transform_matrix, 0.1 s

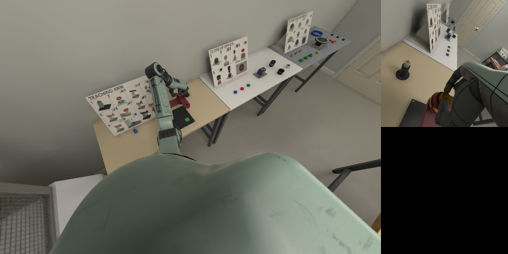R 635 -322 191, 1 0 -100, -21 -98 0, 11, tips 22 35 128, 24 77 131, 8 54 76, -14 52 67. Base. Head -34 60. Camera 86 -37 830, 41 -28 -87, -56 -83 0
matrix: 0.977 -0.211 0.008 0.635 -0.211 -0.977 -0.001 -0.322 0.008 0.000 -1.000 0.191; gripper: 0.011; thumb: 0.022 0.035 0.128; index: 0.024 0.077 0.131; middle: 0.008 0.054 0.076; ring: -0.014 0.052 0.067
base: 0.000 0.000 0.000
head: -0.595 1.049

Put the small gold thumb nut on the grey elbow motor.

matrix: 0.976 -0.217 -0.001 0.635 -0.217 -0.976 0.000 -0.321 -0.001 0.000 -1.000 0.191; gripper: 0.012; thumb: 0.022 0.034 0.129; index: 0.024 0.077 0.132; middle: 0.008 0.053 0.077; ring: -0.014 0.051 0.067
head: -0.592 1.049
